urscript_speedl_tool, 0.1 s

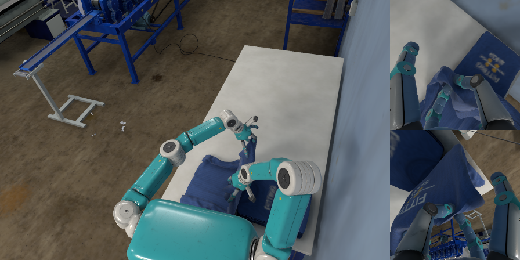R 56 1125 685, -28 91 31, -87 -37 32, 1, tips 0 -9 121, 75 0 122, 0 6 119, -75 0 122. L 164 1124 928, 54 84 6, 75 -45 -48, 2, tips 0 5 121, 76 0 122, 0 -10 120, -85 0 118. Base. Camera 1425, -8 74 67, 99 11 0

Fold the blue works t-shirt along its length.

speedl(in_tool([0.002, 0.002, 0.010, -0.01, 0.04, -0.08]), a=5) # right
rq_move(255) # right
set_thumb([0.000, 0.000, 0.000]) # right
set_index([0.000, 0.000, 0.000]) # right
set_middle([0.000, 0.000, 0.000]) # right
set_ring([0.000, 0.000, 0.000]) # right
speedl(in_tool([0.001, -0.008, -0.005, 0.00, 0.00, 0.00]), a=5) # left
rq_move(255) # left
set_thumb([0.000, 0.000, 0.000]) # left
set_index([0.000, 0.000, 0.000]) # left
set_middle([0.000, 0.000, 0.000]) # left
set_ring([0.000, 0.000, 0.000]) # left
set_base([-0.002, 0.002, -0.04])
